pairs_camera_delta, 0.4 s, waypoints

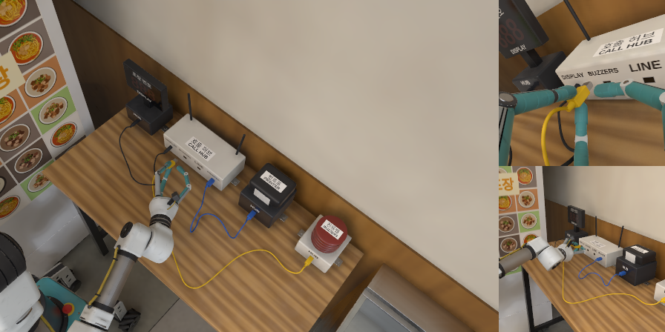R -247 5 1434, 3 -74 68, 43 62 66, 19, tips 0 -14 201, 19 12 196, -11 5 202. Base. Camera 1335, 10 -50 -86

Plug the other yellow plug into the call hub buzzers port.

position x=+7 y=-3 z=+28 rotation rx=-1.7 ry=-5.5 rz=+13.7 grip=-15 thumb thumb_x=+0 thumb_y=+4 thumb_z=-2 index index_x=+0 index_y=+0 index_z=+0 middle middle_x=+5 middle_y=-7 middle_z=-2 | base forward=+0 left=+0 turn_left=+0.0
